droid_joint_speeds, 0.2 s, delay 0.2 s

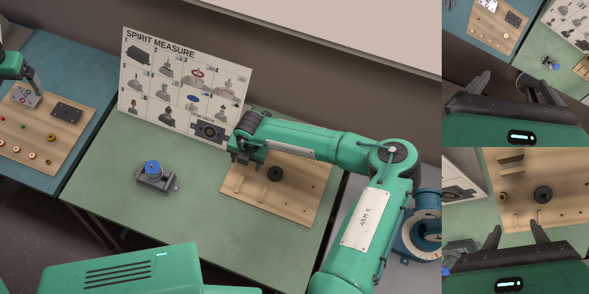R joints 85 31 -113 92 -96 65 -98, 594 -145 110, 0 1 -100, -33 -94 -1, 64. L joints 103 61 -89 91 97 -101 31, 604 420 433, 1 -1 -100, 0 -100 1, 110. Torso joints 809. Base. Camera 30 -101 1326, 45 2 -89, 6 -100 0

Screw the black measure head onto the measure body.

[-0.09, 0.24, -0.02, -0.11, -0.02, -0.10, -0.33, 0.42, 0.00, 0.00, 0.00, 0.00, 0.00, 0.00, -0.01, 0.00, 0.000, 0.000, 0.000, 0.00]
